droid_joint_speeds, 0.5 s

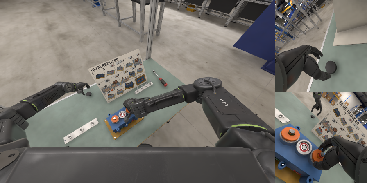R joints 68 20 -108 119 22 -68 79, 365 59 983, 0 0 -100, 80 59 0, 39, tips 12 13 104, 20 64 105, 5 64 105, -8 35 48, -18 35 44. L joints 43 59 -67 68 78 -27 -4, 558 431 917, 0 0 -100, -99 15 0, 56, tips 13 -5 104, 20 -73 105, 5 -73 105, -8 -34 55, -18 -33 50. Torso joints 891. Base. Head 0 56. Camera 125 2 1549, 56 0 -83, 0 -100 0

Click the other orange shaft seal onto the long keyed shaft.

[0.01, 0.00, 0.01, 0.01, 0.01, -0.02, 0.01, 0.49, -0.002, -0.021, 0.003, 0.001, 0.009, 0.001, 0.000, 0.010, 0.002, 0.000, 0.000, 0.000, 0.000, 0.000, 0.000, -0.07, -0.16, 0.01, -0.23, 0.11, 0.11, -0.19, 0.31, 0.000, 0.000, 0.000, 0.000, 0.000, 0.000, 0.000, 0.000, 0.000, 0.000, 0.000, 0.000, 0.000, 0.000, 0.000, 0.000, 0.000, 0.000, 0.000, 0.00, 0.00]
